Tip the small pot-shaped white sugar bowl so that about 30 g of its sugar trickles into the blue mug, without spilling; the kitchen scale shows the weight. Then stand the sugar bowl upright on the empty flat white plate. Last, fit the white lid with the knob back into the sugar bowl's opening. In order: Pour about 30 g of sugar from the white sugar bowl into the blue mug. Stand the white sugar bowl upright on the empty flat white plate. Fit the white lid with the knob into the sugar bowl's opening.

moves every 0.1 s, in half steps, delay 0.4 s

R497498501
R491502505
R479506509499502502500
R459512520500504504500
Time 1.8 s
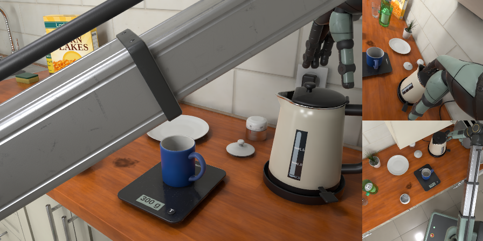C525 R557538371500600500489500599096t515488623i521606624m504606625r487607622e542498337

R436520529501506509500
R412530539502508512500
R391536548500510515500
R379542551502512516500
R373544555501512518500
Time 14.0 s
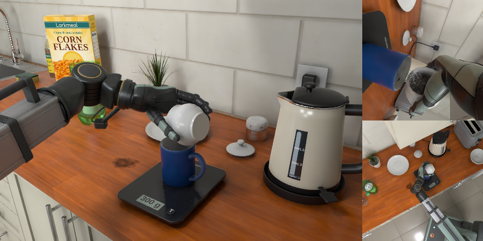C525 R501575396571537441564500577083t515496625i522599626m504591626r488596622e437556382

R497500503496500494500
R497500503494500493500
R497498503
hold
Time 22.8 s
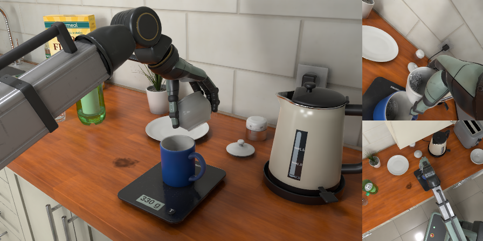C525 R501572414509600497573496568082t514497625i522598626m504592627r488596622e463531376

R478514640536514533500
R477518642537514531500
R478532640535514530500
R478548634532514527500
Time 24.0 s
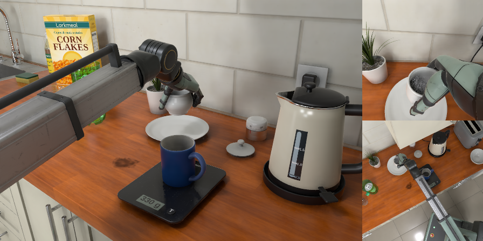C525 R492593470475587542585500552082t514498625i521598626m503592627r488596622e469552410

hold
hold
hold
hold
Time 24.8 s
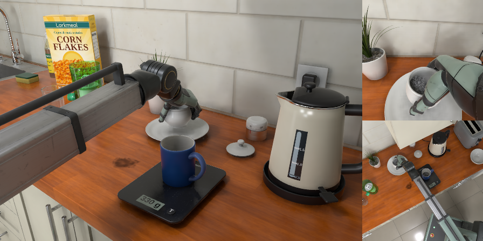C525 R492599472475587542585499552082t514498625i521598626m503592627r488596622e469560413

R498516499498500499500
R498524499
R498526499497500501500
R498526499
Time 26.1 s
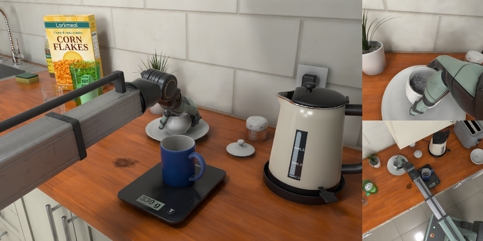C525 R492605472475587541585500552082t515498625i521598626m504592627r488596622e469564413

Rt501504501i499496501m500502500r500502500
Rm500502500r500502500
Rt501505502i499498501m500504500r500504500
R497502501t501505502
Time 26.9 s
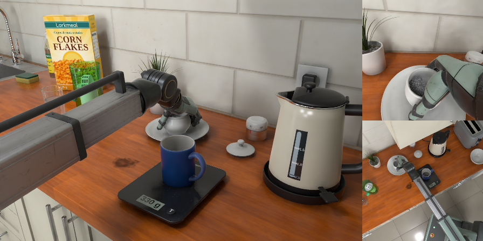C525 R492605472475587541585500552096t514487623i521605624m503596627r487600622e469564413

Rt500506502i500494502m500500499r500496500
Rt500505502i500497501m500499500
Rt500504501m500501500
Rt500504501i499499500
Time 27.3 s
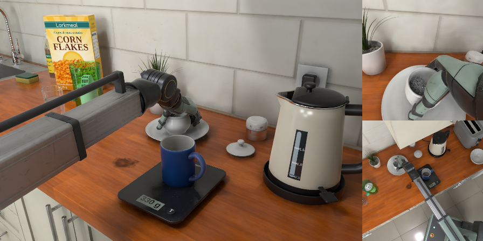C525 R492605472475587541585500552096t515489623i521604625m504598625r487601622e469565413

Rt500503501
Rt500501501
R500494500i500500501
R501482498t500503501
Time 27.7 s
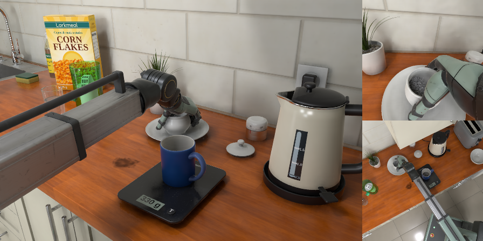C525 R492605472475587541585500552096t514489623i521604625m504599625r487597622e469565413

R504456495t501506502m500496500r500497500
R506426490i500501500m500493500r500494500
R513400484498502499500m500490500r500491500
R522382474495504496500m500489500r500489500
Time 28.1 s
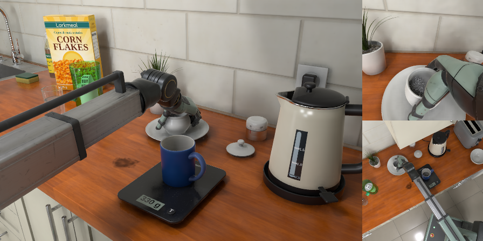C525 R492605472474588541585500552096t514488623i521603625m504599625r487597622e469564413

R541386463488510493500m500489500r500489500
R564412451479520487500m500489500r500489500
R584444440473526482500m500489500r500489500
R594470435469532481500r500499500
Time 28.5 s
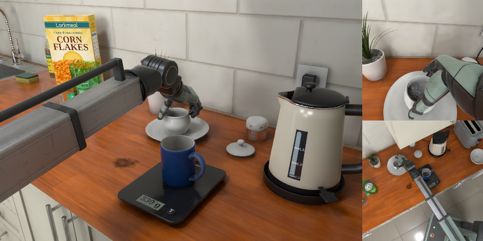C525 R494590469476588540586500551088t515492624i521604625m504587625r488586622e470553411

R599484435466532477500t500514502i500492502m500499499r500510500
R601494434464534476500t500501500i500499500m500499500r500498500
R606508434464534476500t500502499i500497500m500496500r500495500
R608522433465534479500t500500498i500497499m500496500r500492500
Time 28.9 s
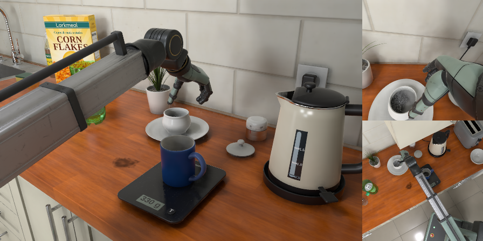C525 R505581461486594532591499542083t515492624i521604625m504576625r488576622e474540410

R603540435469530481500t500507499i500492500m500497500r500497500
R592556441475524483500t500509500i500490500r500497500
R574560453481518488500t500510500i500490500
R553552466486512492500t500511500i500489500
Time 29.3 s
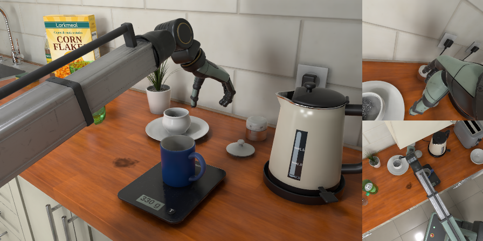C525 R524582448503599514597494523071t515499624i521597625m504572625r487575622e480539412

R533538479t500512500i500489500
Rt500512500i500489500
Rt500505500i500489500
Rt500504500i500495500
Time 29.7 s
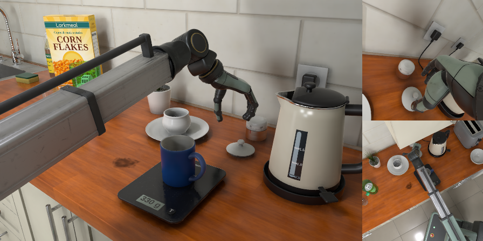C525 R535591440509600503598490515052t515511624i521584625m504572625r488572622e488546412

Rt500501500i500498500
R500500500t501514497i500494498m500496499
Rt500501500i500498500m500499500
R500504500t499501500i500498500r500499500
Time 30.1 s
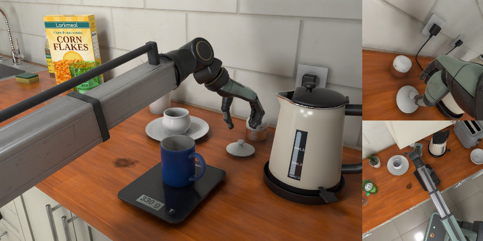C525 R537593439510599502598490514038t515519624i521573625m504572625r488572622e489549412

R500514500t499500500i500499500m500500501
R500530500501500498500t500499500i500500501m500500501
R500546500t500502500i500499500m500499500
R500554500t500498501i500501501m500501500
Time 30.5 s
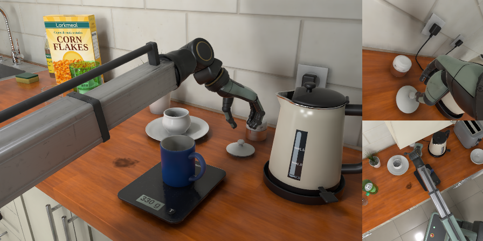C525 R537593439510599502598490514031t515524624i521571625m504570625r488572622e489549412

R500552500
R500548500498500499500m500501500
R499538502
R499528502
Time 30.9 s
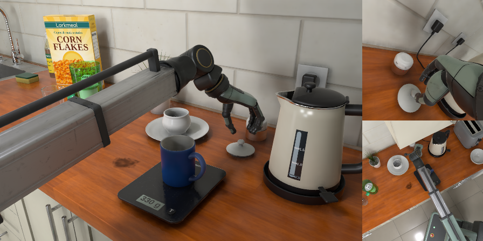C525 R537600439511599502598489514031t515524624i521570626m504570625r488571622e489554412

hold
hold
hold
R498500499
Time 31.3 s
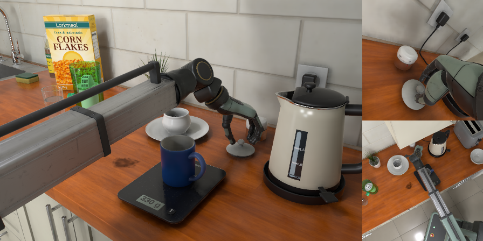C525 R537605439511599501598489514033t515523624i521571626m504571625r488571622e489560412

hold
hold
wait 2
R499496502
hold
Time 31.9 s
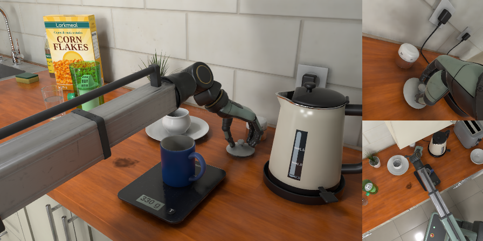C525 R537607439511599501598489514033t515523624i521571626m504571625r488571622e489561412

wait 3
Rt500504500i500494500m500496500r500496500
Rt500505500i500493500m500495500r500494500
Rt500505500i500493499m500495500r500494500
Rt500505500i500492499m500495500r500494500
Rt500504500m500495500r500494500
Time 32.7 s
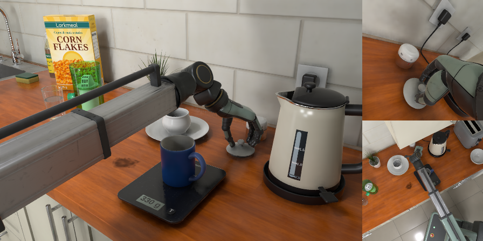C525 R537606439511599501598489514031t515524624i521570626m504570625r488571622e489561412

Rt500504500i500495500m500495500r500494500
Rt500499500i500501500m500495500r500494500
Rt500499500i500501500m500495500r500494500
Rm500495500r500494500
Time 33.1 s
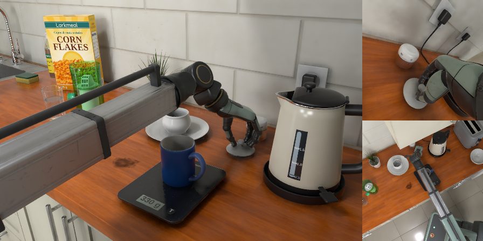C525 R537606439511599501598489514018t515529624i521561625m504564625r488564622e489561412

Rt500503500i500499500m500499500r500497499
Rt500508498i500496499m500499499
hold
Ri500496499m500497498r500499500
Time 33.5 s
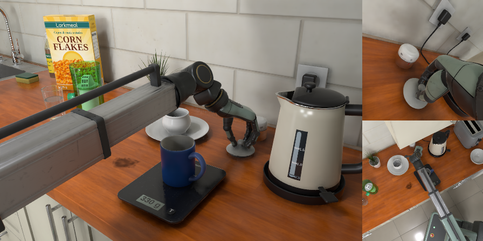C525 R537606439511599501598489514016t515529625i521561625m504558626r488555622e489561412

Rt500507499i499495499
R497492501t500508498m500496498
R497478501t501509498m500496499
R494452504i500495498
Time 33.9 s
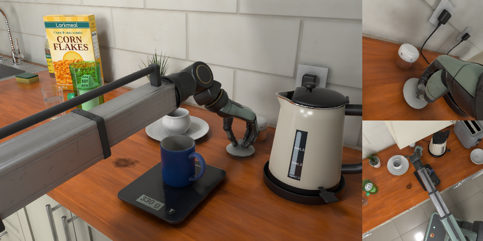C525 R537606439511599501598489514013t515531624i521560625m504559625r488554621e489561412

R488424508
R476398516
R463380526
R442384541
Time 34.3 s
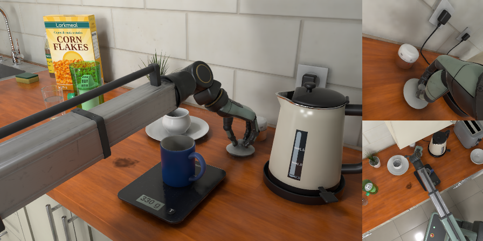C525 R537604439511599501598489514013t515531624i521559626m504558626r488553621e489559412

R418400557t500510497i500494498
R399426570t500512497
R384450581i499493498m501496498
R377466585502500501500
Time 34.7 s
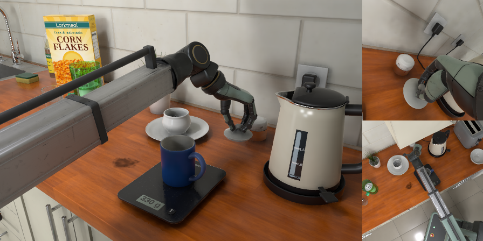C525 R532588443511599501598489514012t515531625i521559625m504558626r488553621e485545415

R374476588
R378480583
R387484578
R406488565t500510497
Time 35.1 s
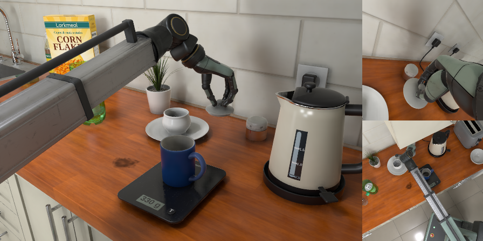C525 R516578454511599501598489514012t515532625i521559625m504558626r488553621e471536425

R429490550t501512497
R454492533t500508498i500495499
R473494519
Ri500495498m500496498
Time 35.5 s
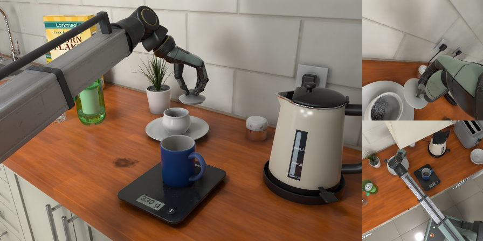C525 R499576467511599502598489514012t515531625i521559625m504558626r488553621e456534436

hold
hold
hold
R502510501500500506500
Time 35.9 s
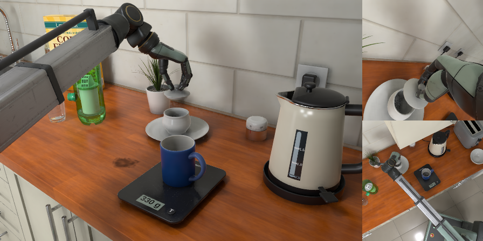C525 R493575471511599502598489514012t515531625i521559626m504558626r488553621e451533440

R502522501499500513500
R504540500498500521500
R506550500495500526500
R506552500496500524500
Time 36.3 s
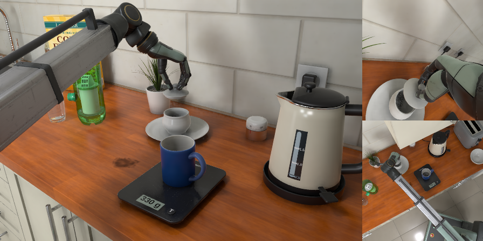C525 R492575471511599502598489514012t515531625i521559625m504558625r488553621e451533440

R504546502498500521500t501510497i499494498
R502540501t501511497
R502532501t500509498i500495499m500497499
R506522500t500508498
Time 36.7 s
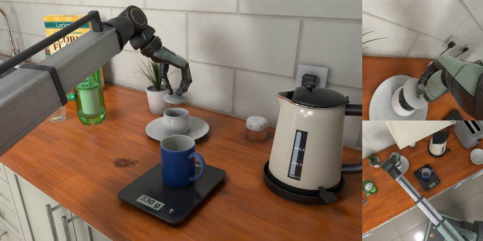C525 R493582471499600500599501514012t515531625i521559625m504558625r488553621e457536441

R508512501501500498500
R506506500501500492500
R502506501502500486500
R496508500502500479500
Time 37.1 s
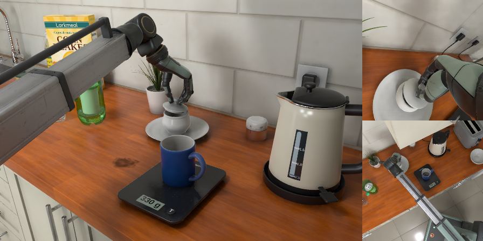C525 R493587471493600500599507514012t515531625i521559626m504558626r488553621e459540441

R492510499503500477500
R489510500502500479500
R489508500503500482500
hold
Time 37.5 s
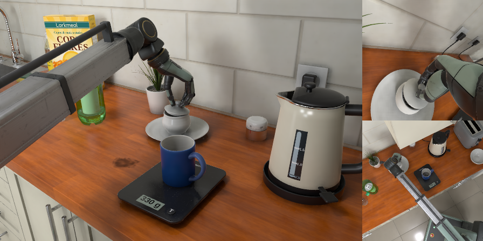C525 R494589471499600501599501514012t515531625i522559626m504558626r488553621e457543441

hold
R498502499
hold
hold
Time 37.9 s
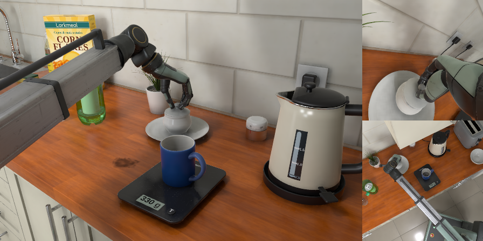C525 R493590471508600502599492514012t515531625i522559626m504558626r488553621e452546440

Rt500504499i500497499m500498499
Rt500499500i500499500m500500501
Ri500501500m500501500r500501500
Rt500499500m500501500
Rt500499500i500501500m500501499r500502500
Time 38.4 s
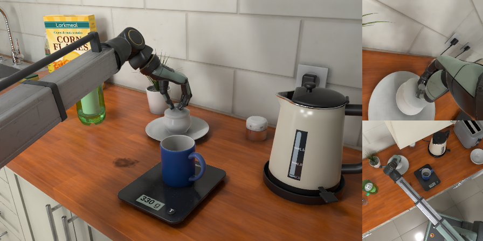C525 R493591471510599503598490514016t515530625i522561626m504560626r488554621e451547440

Rt500498500i500502500m500502500r500502500
Rt500495500i500506500m500505500r500506500
Rt500492500i500508500m500508500r500510500
Rt500494500i499506500r500510500
Rt500499500r500509500
Rt500502500
hold
R500492500t500499500i500502500m500503500r500504500
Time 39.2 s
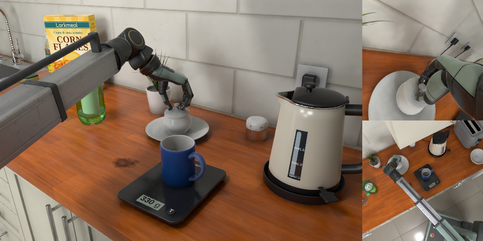C525 R493591471510599503598490514029t515523625i522568626m504567626r488563621e451547439

R500478500t500495500i500506500m500506500r500506500
R498456499t500491500i500509500m500509500r500509500
R496428494t500491500i500509500m500509500r500509500
R486408477
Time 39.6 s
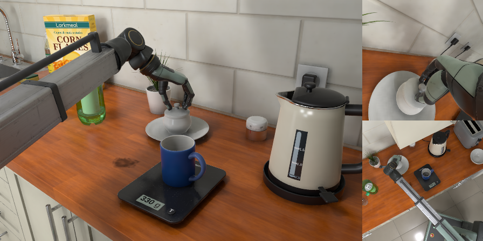C525 R493591471510599503598490514029t515525625i521569626m504569626r488569621e451547439

R473400450
R461404427
R455422416
R458440424
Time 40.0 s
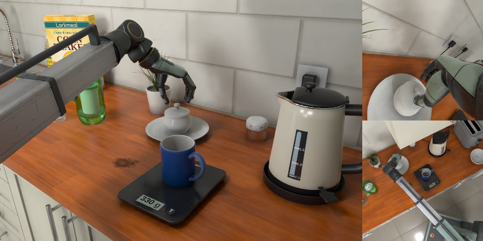C525 R492580469510599503598490514049t514515625i521579626m504579626r487579621e451539439

R467458439
R478474460
R488486478
hold
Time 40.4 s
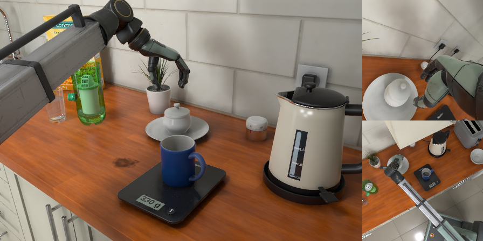C525 R486569459510599503598490514050t514514625i521579626m504580626r487580621e445528428

hold
hold
hold
hold
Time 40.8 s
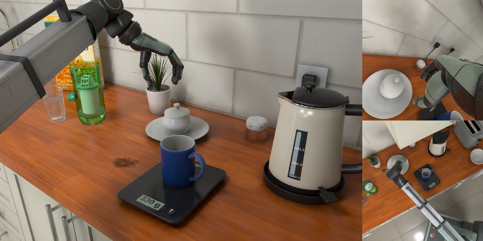C525 R484566453510599503598490514050t514514625i521579626m504580626r487580621e443526423

hold
hold
hold
hold
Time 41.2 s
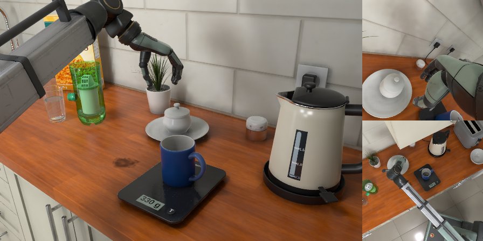C525 R484566453510599503598490514050t514514625i521579626m504580626r487580621e443526423

hold
hold
hold
hold
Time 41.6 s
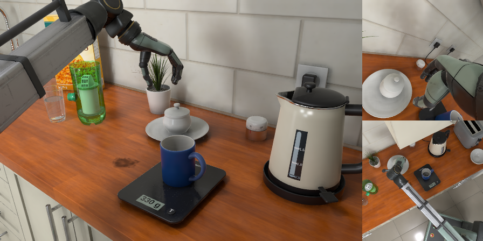C525 R484566453510599503598490514050t514514625i521579626m504580626r487580621e443526423

done
